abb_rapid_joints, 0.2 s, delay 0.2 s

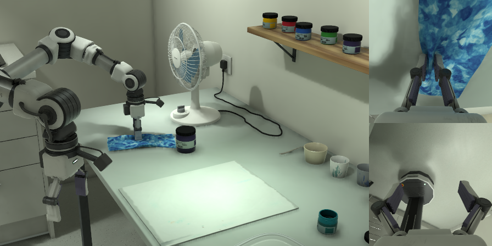R joints 133 0 56 0 -77 0, 680 -248 239, 0 0 -100, 0 -100 0, 96. L joints 157 72 94 -74 -65 38, 436 615 16, 0 0 -100, 56 -83 0, 13. Torso joints 513. Camera 1233 -1062 806, -32 87 -37, 94 33 -2
T_ROB_R: MoveAbsJ [133.0,0.0,55.8,0.0,-77.2,0.0], vmax, fine, tool0;
T_ROB_R: g_MoveTo 96.0;
T_ROB_L: MoveAbsJ [156.6,72.0,94.1,-73.9,-65.2,38.2], vmax, fine, tool0;
T_ROB_L: g_MoveTo 13.4;
Set_torso [512.8];

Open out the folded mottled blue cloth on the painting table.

T_ROB_R: MoveAbsJ [133.0,0.0,55.7,0.0,-77.2,0.0], vmax, fine, tool0;
T_ROB_L: MoveAbsJ [155.4,71.1,93.3,-72.8,-64.1,37.4], vmax, fine, tool0;
T_ROB_L: g_MoveTo 9.4;
